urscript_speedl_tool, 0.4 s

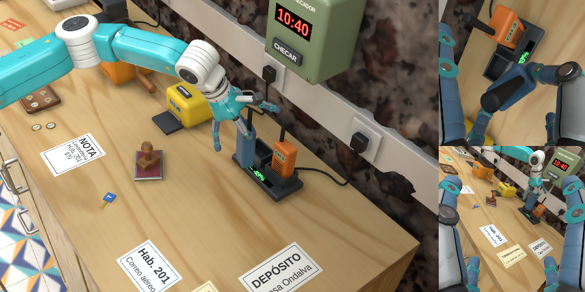R -201 611 262, 14 7 99, 93 34 -16, 126, tips 0 -73 123, 72 0 123, 0 72 123, -72 0 123. L 75 731 806, 50 86 6, 26 -8 -96, 45, tips 0 29 122, 81 0 120, 0 -30 122, -76 0 122. Camera 905, 1 70 72, 100 -2 0

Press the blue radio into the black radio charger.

speedl(in_tool([0.000, 0.000, 0.000, 0.00, 0.00, 0.00]), a=5) # right
rq_move(0) # right
set_thumb([0.000, 0.000, 0.000]) # right
set_index([0.000, 0.000, 0.000]) # right
set_middle([0.000, 0.000, 0.000]) # right
set_ring([0.000, 0.000, 0.000]) # right
speedl(in_tool([0.084, -0.089, 0.040, 0.34, 0.07, -0.61]), a=5) # left
rq_move(193) # left
set_thumb([0.000, 0.000, 0.000]) # left
set_index([0.000, 0.000, 0.000]) # left
set_middle([0.000, 0.000, 0.000]) # left
set_ring([0.000, 0.000, 0.000]) # left
